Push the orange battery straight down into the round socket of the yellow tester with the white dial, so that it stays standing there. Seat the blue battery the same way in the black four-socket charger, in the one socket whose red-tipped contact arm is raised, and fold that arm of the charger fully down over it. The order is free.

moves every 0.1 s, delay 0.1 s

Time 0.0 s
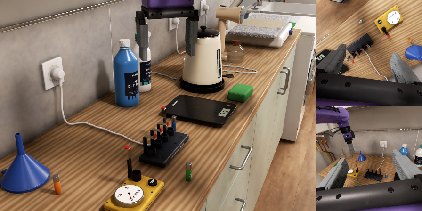C525 R595524470400507502502497600094e733525475 L503559435500600500405500469094e583498409

hold
L500500501
L500503505502499500500
L499507511504497500500
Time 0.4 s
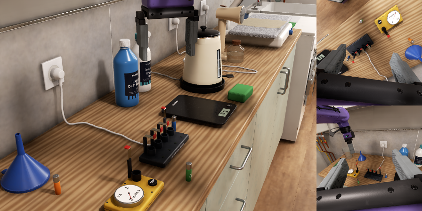C525 R595524470400507502502497600094e733525475 L503559436500600500405500469094e583498409

L499512521508494500500e495500499
L498517531511491499500e492499498
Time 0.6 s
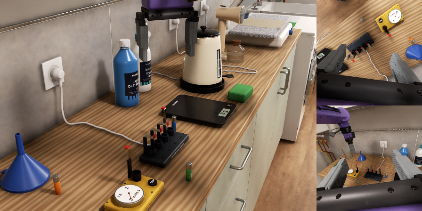C525 R595524470400507502502497600094e733525475 L503561438500600503406501466094e583498410

L499522542515488499500e489499496
L500525551518485498500e487499496
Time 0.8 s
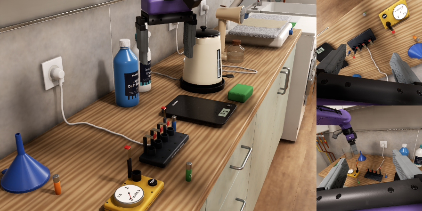C525 R595524470400507502502497600094e733525475 L503564443500599510408504461094e581498409

L502528560522481496500e485500495
L504528567524477495500e483500495
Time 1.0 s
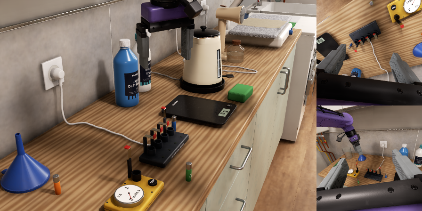C525 R595524470400507502502497600094e733525475 L503568452500598520412509454094e579498409

L506528572527473492500e480501494
L509525576528469490500e479501493
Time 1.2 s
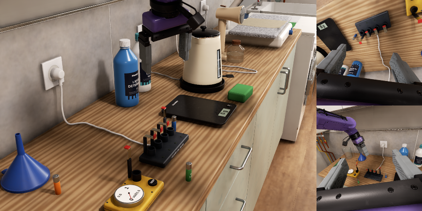C525 R595524470400507502502497600094e733525475 L503573462499595533419518445094e576498408

L512522577530465487500e477501491
L514519575530461483500e476502490
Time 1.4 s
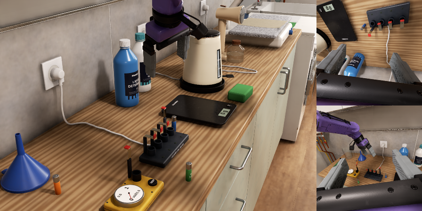C525 R595524470400507502502497600094e733525475 L505576474498589546430532436094e573499407

L515516571529457480500e474503490
L516513565528454476500e472504490
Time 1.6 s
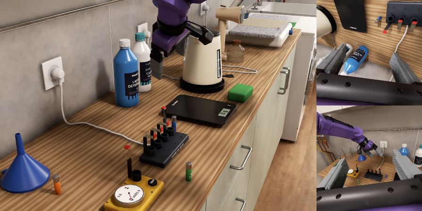C525 R595524470400507502502497600094e733525475 L507579485495581559449548429094e569499406

L516511559526452474500e471505490
L515510551525450471500e468507491
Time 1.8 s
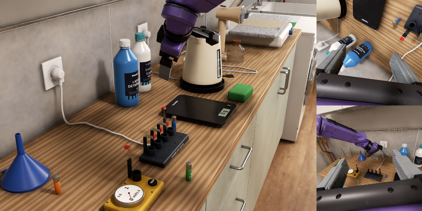C525 R595524470400507502502497600094e733525475 L509581495490573568474564427094e565500405

L514510543522449469500e466510492
L512511535520447466500
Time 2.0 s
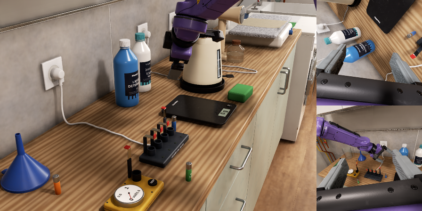C525 R595524470400507502502497600094e733525475 L511583503482566573504574433094e560501404

L509512527518447465500
L505513520516446464500e456522497
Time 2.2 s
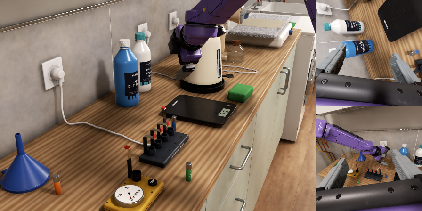C525 R595524470400507502502497600094e733525475 L513585508474563573534577446094e555503404

L501514512514445463500e454526498
L498515504511445463500e456529500
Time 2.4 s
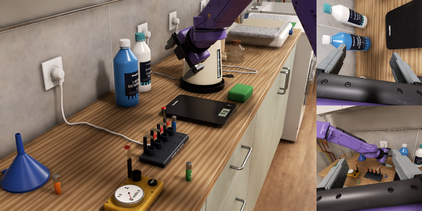C525 R595524470400507502502497600094e733525475 L513587510465563569562571466094e548507403

L496516496509446463500e458531500
L496517488507447464500e461532500
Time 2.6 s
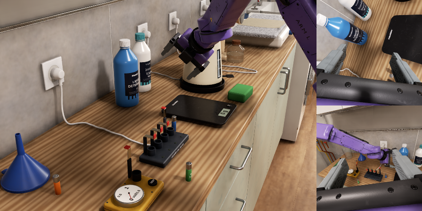C525 R595524470400507502502497600094e733525475 L513589510459567562581558490094e542511403

L497518482505448465500e465533499
L498517477502450467500e468532498
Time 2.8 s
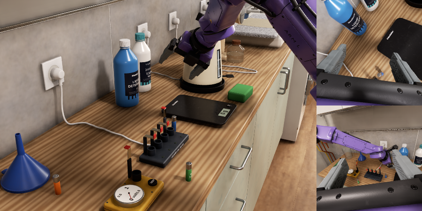C525 R595524470400507502502497600094e733525475 L512592508457573553590541516094e536516403

L500516474500453469500e472531496
L502513472499457471500e475528495
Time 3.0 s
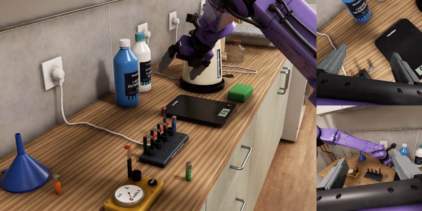C525 R595524470400507502502497600094e733525475 L512594505458580542588526540094e531521403

L504511472498462474500e479526494
L504508474497467477500e482522494
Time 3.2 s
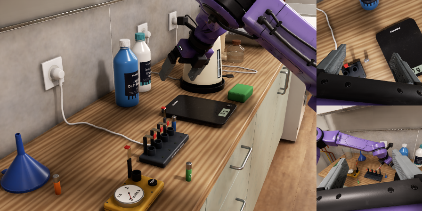C525 R595524470400507502502497600094e733525475 L513596500462586533580513558094e528525402

L505506477496472480500e486519495
L505505481496477484500e489515496
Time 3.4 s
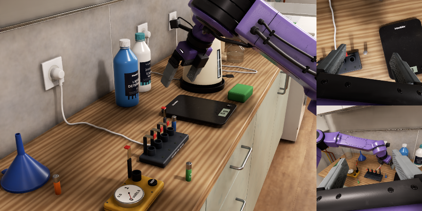C525 R595524470400507502502497600094e733525475 L513597497467591526571505570094e525528401

L505503485497482488500e492512497
L504502490498488492500
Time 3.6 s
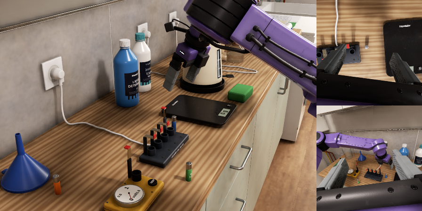C525 R595524470400507502502497600094e733525475 L514598494472594521563501578094e524531400

L502501494
hold
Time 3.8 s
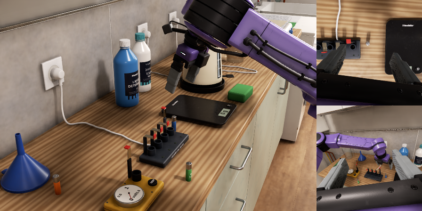C525 R595524470400507502502497600094e733525475 L515598493474595519559500581094e523531400

hold
hold
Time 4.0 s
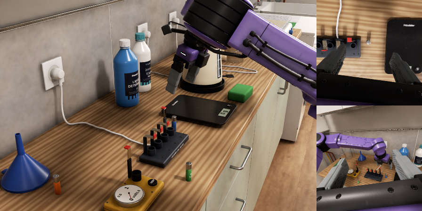C525 R595524470400507502502497600094e733525475 L515598492474595519558500581094e523532400

L499515503499500500479
L498531506499500500460
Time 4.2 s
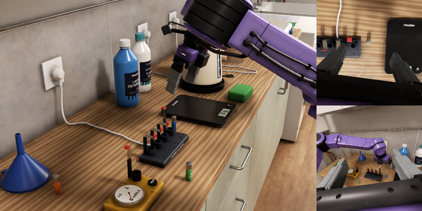C525 R595524470400507502502497600094e733525475 L515599493474595519558500581082e523532400

L497543507499500500460
L496546506
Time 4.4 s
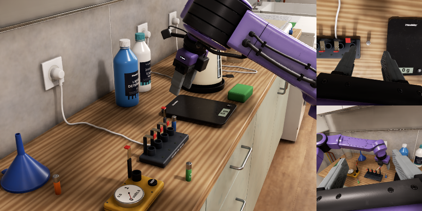C525 R595524470400507502502497600094e733525475 L514605494474595518558501581042e523534402

L494542503
L493535500
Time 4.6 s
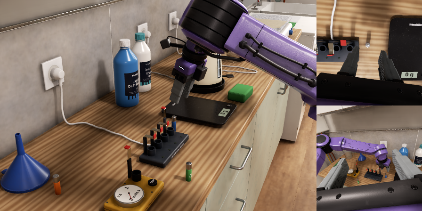C525 R595524471400507502502497600094e733525475 L513612495474595517558501581042e522536404

L494523498
L497513499
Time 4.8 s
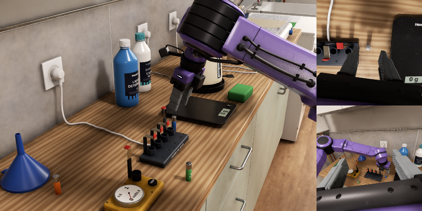C525 R595524470400507502502497600094e733525475 L512617494474595518558501581042e521538405

hold
hold
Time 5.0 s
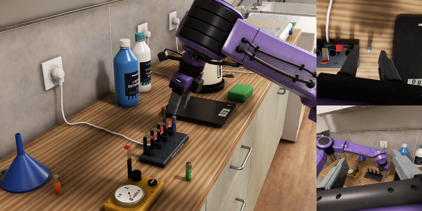C525 R595524470400507502502497600094e733525475 L512618494474595518558501581042e521538405

L500500500
hold
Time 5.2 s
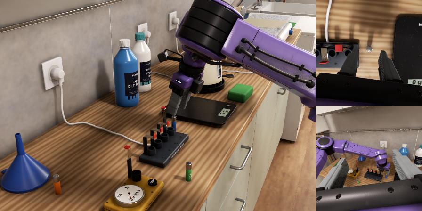C525 R595524470400507502502497600094e733525475 L512618494474595518558500581042e521538405

L500501500500500500487
L499508500
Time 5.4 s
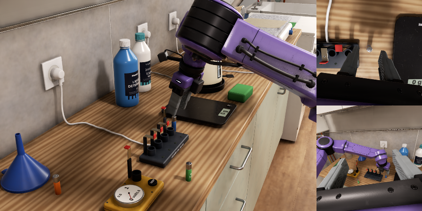C525 R595524470400507502502497600094e733525475 L512618494474595518558500581031e521538405

L499516501500500500497
L498522502
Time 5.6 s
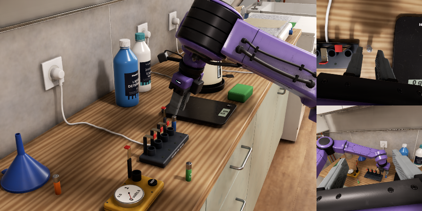C525 R595524470400507502502497600094e733525475 L512620494474595518558500581028e521539406

L498524502
L498523502
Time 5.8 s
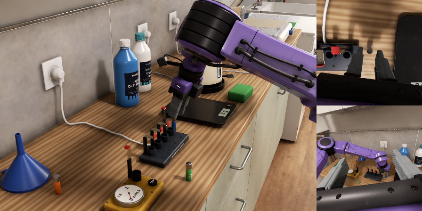C525 R595524470400507502502497600094e733525475 L511624495474595518558501581028e521540407

L498519502
L499513501
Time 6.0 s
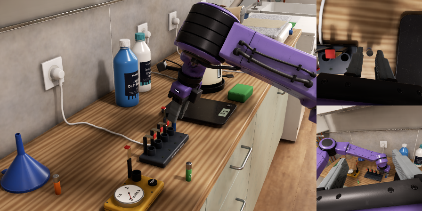C525 R595524470400507502502497600094e733525475 L511627495474595518558501581028e521542408

hold
hold
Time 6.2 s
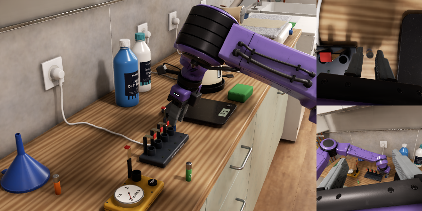C525 R595524470400507502502497600094e733525475 L511629495474595518558501581028e520542409

L500500500500500500472
hold
